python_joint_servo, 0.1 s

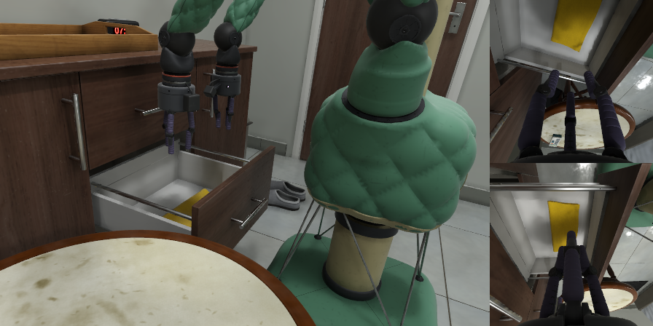R joints -22 46 19 98 -36 32 114, 452 32 615, -2 -1 -100, -84 -54 2, 25. L joints 13 -2 78 63 -32 40 146, 460 265 615, 1 0 -100, -71 -71 -1, 46. Torso joints 24. Camera 2 898 912, 36 -84 -40, -90 -43 9
right.servo_j([-0.392, 0.804, 0.326, 1.707, -0.635, 0.559, 1.985])
right.gripper.move(0.025)
left.servo_j([0.235, -0.034, 1.359, 1.107, -0.553, 0.694, 2.544])
left.gripper.move(0.046)
torso.move(0.024)

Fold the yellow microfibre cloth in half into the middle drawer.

finish()
